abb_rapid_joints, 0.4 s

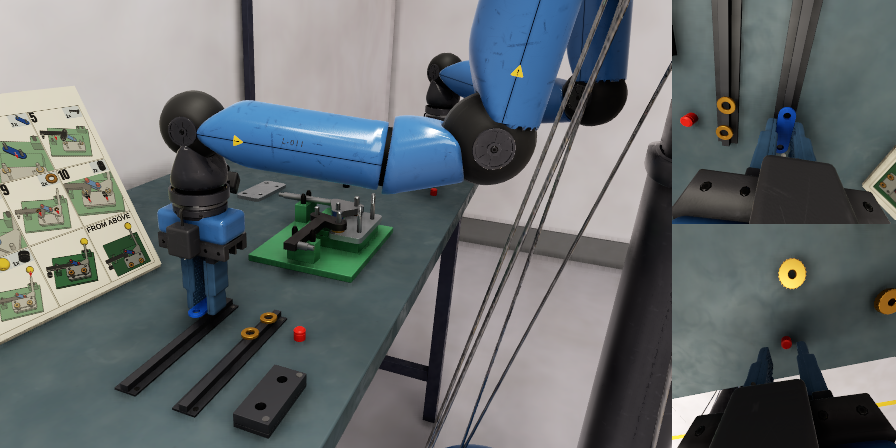R joints 27 -16 114 0 -98 -27, 306 -331 49, 0 0 -100, 0 -100 0, 32. L joints 18 1 96 0 -96 74, 425 327 35, 1 0 -100, 100 4 1, 19. Torso joints 819. Base. Camera 36 794 379, 38 -85 -37, -91 -42 3
T_ROB_R: MoveAbsJ [27.2,-16.4,114.5,0.0,-97.9,-26.9], vmax, fine, tool0;
T_ROB_R: g_MoveTo 32.2;
T_ROB_L: MoveAbsJ [18.0,0.7,95.6,0.1,-96.0,74.1], vmax, fine, tool0;
T_ROB_L: g_MoveTo 19.4;
Set_torso [818.6];
Set_base [0.0,0.0,0.0];

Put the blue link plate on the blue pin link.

T_ROB_R: MoveAbsJ [27.2,-16.4,114.4,0.0,-97.9,-27.0], vmax, fine, tool0;
T_ROB_L: MoveAbsJ [12.9,-0.5,103.8,-0.2,-103.3,73.2], vmax, fine, tool0;
T_ROB_L: g_MoveTo 14.9;
Set_base [-0.1,0.0,0.0];
